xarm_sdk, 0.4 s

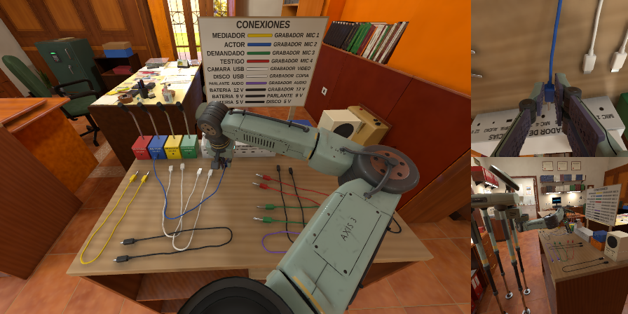R 711 38 64, 33 -7 -94, 20 98 0, 14. Base. Head 0 41. Camera 240 0 508, 75 0 -66, 0 -100 0
arm.set_servo_cartesian([711.1, 38.1, 63.8, 179.9, 19.8, 168.5])
arm.set_gripper_position(99)
base.move(0.0, 0.0, 0.0)
head.move(0.1, 41.2)

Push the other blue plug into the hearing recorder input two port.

arm.set_servo_cartesian([718.9, 67.4, 60.0, 179.6, 19.6, 179.2])
arm.set_gripper_position(65)
